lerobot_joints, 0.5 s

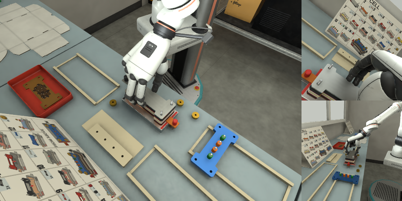R joints -57 8 114 -56 41 63, 442 445 81, 4 1 -100, 96 28 4, 48, tips 21 32 177, 34 101 178, 9 101 178, -14 61 79, -31 60 72. Torso joints 428. Base. Camera 632 753 561, -32 -48 -82, -85 53 2
{"j1.pos": -56.9, "j2.pos": 8.2, "j3.pos": 114.1, "j4.pos": -56.5, "j5.pos": 40.6, "j6.pos": 63.3, "grip.pos": 36, "thumb_x.pos": 21.2, "thumb_y.pos": 31.6, "thumb_z.pos": 176.7, "index_x.pos": 34.1, "index_y.pos": 101.1, "index_z.pos": 178.1, "middle_x.pos": 9.4, "middle_y.pos": 101.5, "middle_z.pos": 178.2, "ring_x.pos": -14.2, "ring_y.pos": 60.6, "ring_z.pos": 79.1, "little_x.pos": -31.2, "little_y.pos": 59.7, "little_z.pos": 72.1, "t1.pos": 427.8, "forward.pos": 0.0, "left.pos": 0.0, "turn_left.pos": 0.0}

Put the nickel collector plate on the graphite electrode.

{"j1.pos": -56.8, "j2.pos": 8.3, "j3.pos": 114.0, "j4.pos": -56.5, "j5.pos": 40.4, "j6.pos": 63.3, "grip.pos": 10, "thumb_x.pos": 23.1, "thumb_y.pos": 59.1, "thumb_z.pos": 169.4, "index_x.pos": 32.5, "index_y.pos": 86.4, "index_z.pos": 175.1, "middle_x.pos": 8.2, "middle_y.pos": 87.4, "middle_z.pos": 173.8, "ring_x.pos": -14.6, "ring_y.pos": 60.5, "ring_z.pos": 79.5, "little_x.pos": -30.7, "little_y.pos": 59.6, "little_z.pos": 72.0, "t1.pos": 427.8, "forward.pos": 0.1, "left.pos": 0.1, "turn_left.pos": 0.0}
